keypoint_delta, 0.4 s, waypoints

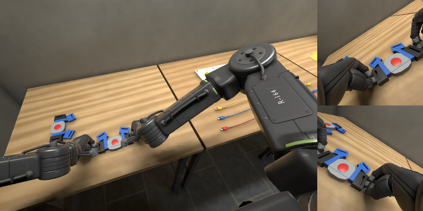R -89 534 309, -19 98 -6, -31 0 95, 3, tips 13 31 105, 19 46 105, 5 48 105, -9 34 55, -18 33 50. L -239 535 257, 19 98 7, 33 1 -94, 0, tips 12 -45 100, 18 -40 103, 4 -36 99, -8 -34 55, -17 -33 50. Base. Camera 1349, 0 74 67, 100 0 0

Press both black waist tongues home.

R493500496500499495497499503t500500500i504508503m500499500r500500501l500500500 L507500503503499493499499507t500513504i503486504m501488506l500500500 B500500500
